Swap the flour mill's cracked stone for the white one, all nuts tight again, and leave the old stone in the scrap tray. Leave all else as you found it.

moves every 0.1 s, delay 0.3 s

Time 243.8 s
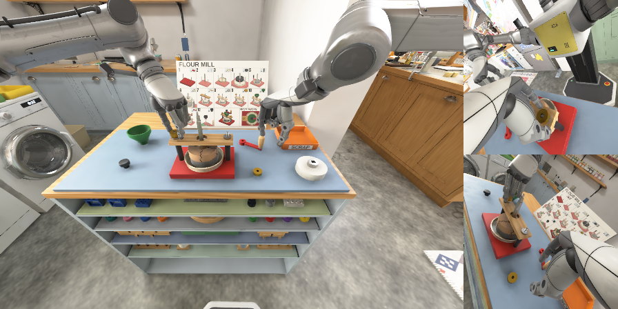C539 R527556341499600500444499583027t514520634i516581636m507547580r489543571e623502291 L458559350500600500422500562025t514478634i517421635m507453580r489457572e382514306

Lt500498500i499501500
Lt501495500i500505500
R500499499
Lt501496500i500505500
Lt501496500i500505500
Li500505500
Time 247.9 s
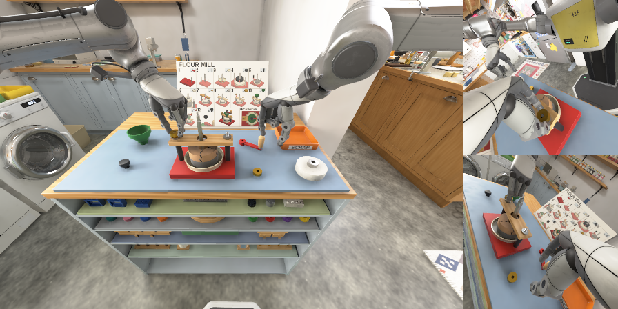C539 R527556341499600500444500583027t514520634i516581636m507547580r489543571e623502291 L458559350500600499406500534013t515471634i516431635m507452568r489453560e375512298

L499499498501455500500t499490498
L500499498501455500500t499490498
L500499498501456500500t499491498e497487482
L500500498501456499500t499491498
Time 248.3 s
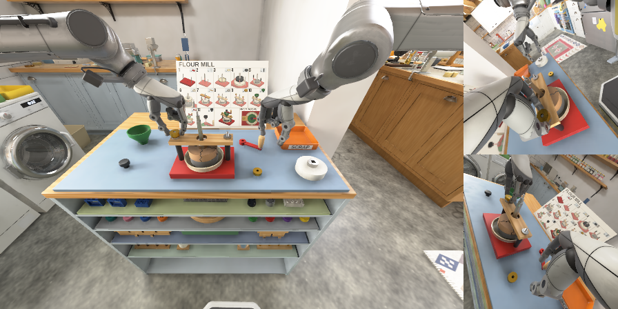C539 R527556341499600500444500583027t514520634i516581636m507547580r489543571e623502291 L458559350499600499404499474013t515470634i517430635m507452568r489453560e369506285

L500499498501455500500t499491497
L500499498501455500500t499491497
L500499498501455500500t499491498
L500499498501455501500t499491498e524481519
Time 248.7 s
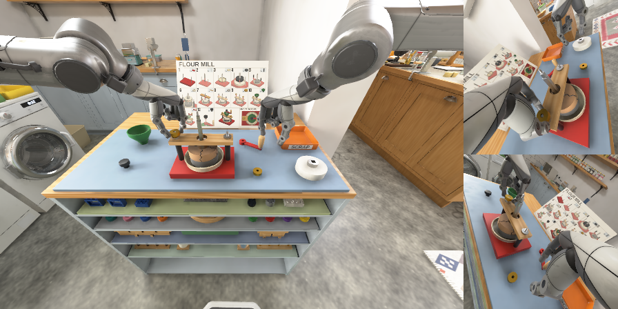C539 R527556341499600500444500583027t514520634i516581636m507547580r489543571e623502291 L458559351500600498438499422013t515470634i516430635m507452568r489453560e369501281

L500499498500455501500t499491498
L500499498500458501500t499491498
L500499498500469502500t499492498
L500499498500480502500t499492498
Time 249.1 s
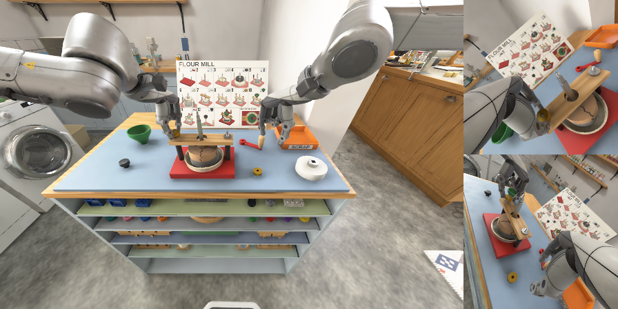C539 R527556341499600500444500583027t514520634i516581636m507547580r489543571e623501291 L458559350501600499497499400013t515469634i516430635m507452568r489453560e377495287

L500499498500490501500t499491498e513492506
Lt499491498
Lt499491498i502512497
L500500498500500501500t498492498
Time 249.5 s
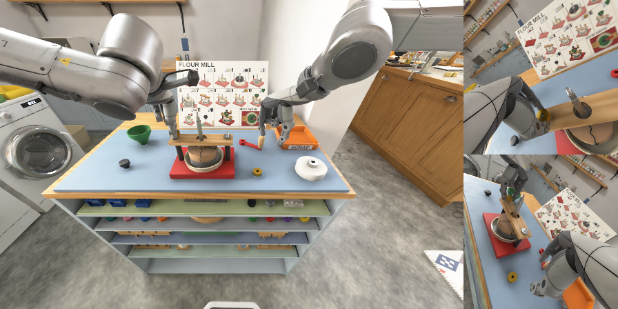C539 R527556341499600500444500583027t514520634i516581636m507547580r489543571e623502291 L458559350501600500535499407013t515469634i516430635m507452568r489453560e385490291

Lt498492498
Lt498492498
Lt499494499i501508498
Lt499498500i500502500
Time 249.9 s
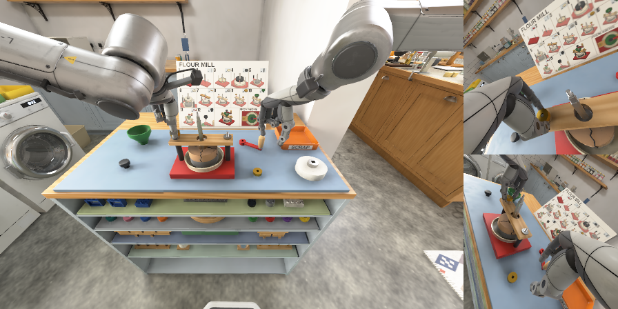C539 R527556341499600500444500583027t514520634i516581636m507547580r489543571e623502291 L458559350501600500537500407013t515469634i517430635m507452568r489453560e385490291

Lt500501500i500499500
hold
Lt500501500
Lt500501500i500500499
Lt499504500i500497500
L500499499t499505500i500495500m500501504r500502504
Lm500501506r500501505
Lm500500506r500501506
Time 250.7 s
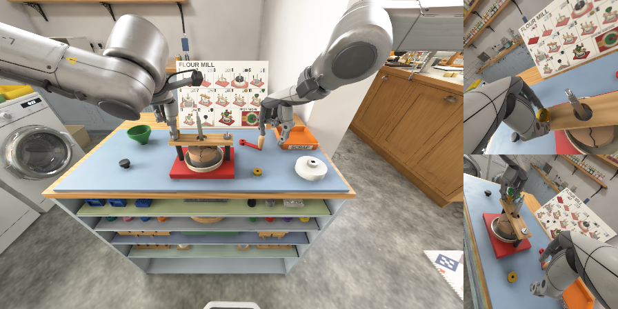C539 R527556341499600500444500583027t514520634i516581636m507547580r489543571e623502291 L458559350501600500537499407016t515471634i517426635m507452568r489453560e385490291

L500499499500501500500t500501500m500500507r500501506
L500499499500506500500m500500506
L499499499500514500500r500502504
L499499499500527500500
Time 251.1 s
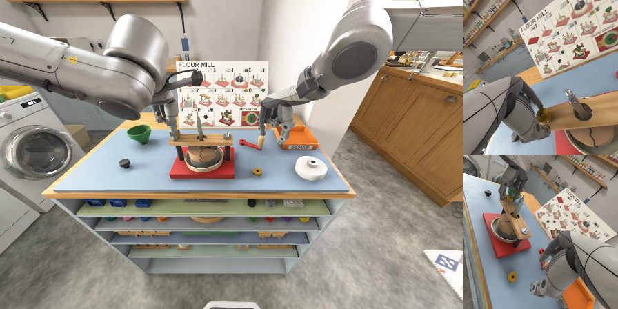C539 R527556341499600500444500583027t514520634i516581636m507547580r489543571e623502291 L458559350500600500536499407022t514475634i517422635m507453575r489455567e385490292

L499499499500537500500m499500501
L499499499500542499500e470520480
L499499499500543499500m500500501
L499499499500544499500i499500500
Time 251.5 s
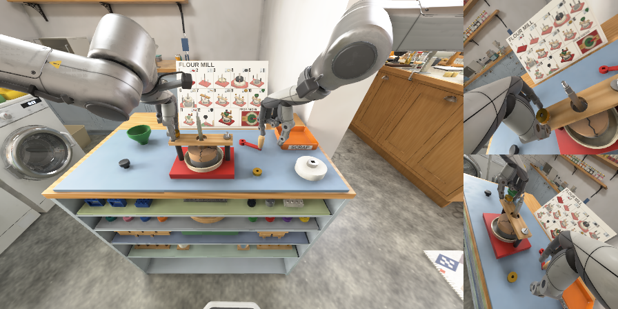C539 R527556341499600500444500583027t514520634i516581636m507547580r489543571e623502291 L458559350499600499502499400022t514476634i517422635m507453579r489457571e377495287

L500499499500544499500
L499499500500543498500
L500498500500543498500
L500498500500544499500e503507512
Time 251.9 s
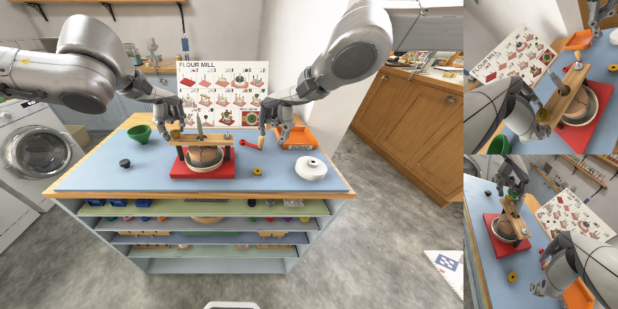C539 R527556341499600500444500583027t514520634i516581636m507547580r489543571e623502291 L458559350499600499444498417022t514476634i516422635m507453580r489457571e369502281

L501499499500544500500
L501499499499544499500
L502499499499544499500
L501498499499543500500e519511534
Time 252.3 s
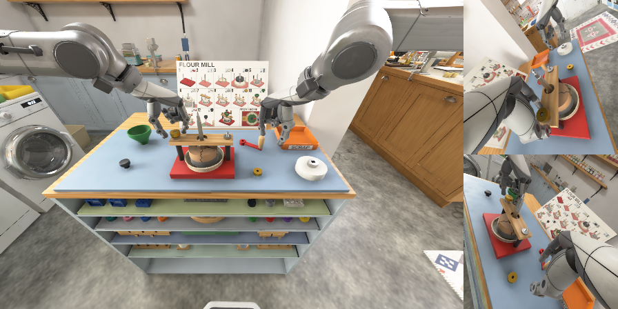C539 R527556341499600500444500583027t514520634i516581636m507547580r489543571e623502291 L457559350499600500406499465022t514476634i516422635m507453580r489457571e369505284

L501498498499544500500
L501499498499544500500
L501500499499541501500e527509535
L501500499499531501500
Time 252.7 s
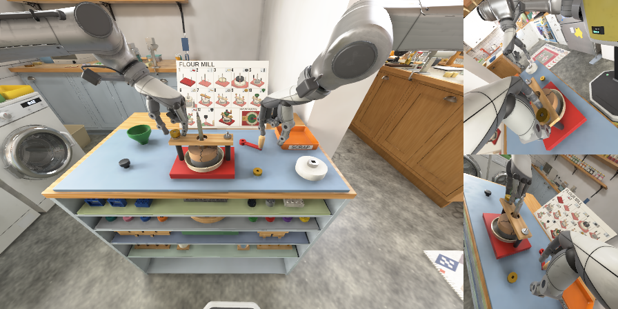C539 R527556341499600500444500583027t514520634i516581636m507547580r489543571e623501291 L458558350500600501403499526022t514476634i516422635m507453580r489457571e375510296

L502499498499520501500
L501499498499509501500
hold
hold
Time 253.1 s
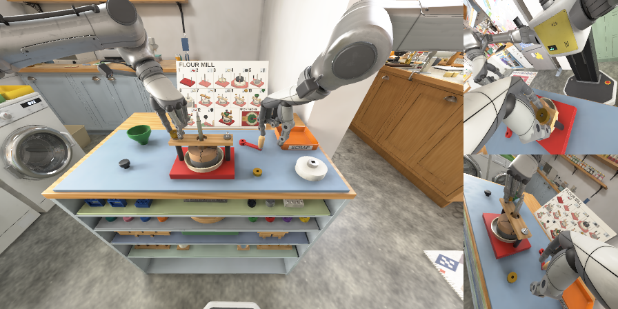C539 R527556341499600500444500583027t514520634i516581636m507547580r489543571e623502291 L458559350500600501425499566022t514476634i516422635m507453580r489457571e382513306

hold
Lt500497500i500504500
Lt501495500i500505500
Li500505500
Lt500496500i500505500
Lt500501500i500505500
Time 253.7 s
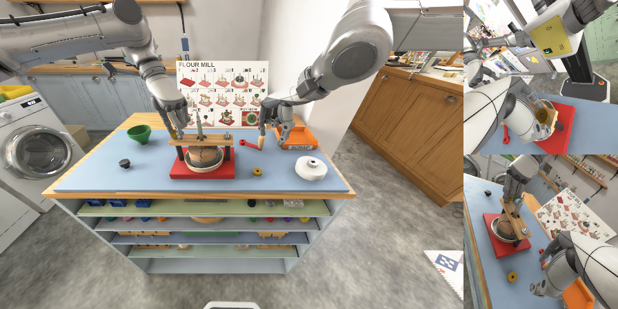C539 R527556341499600500444500583027t514520634i516581636m507547580r489543571e623502291 L458559350499600500426499567020t514474634i516424635m507453580r489457571e383513307

Li500506500
Lt500496499i500504499m500500499
Lt501491498i502508497m500500497r500499498
Lt501487497i502511496m500500496r500500497
Lt501489498r500500497
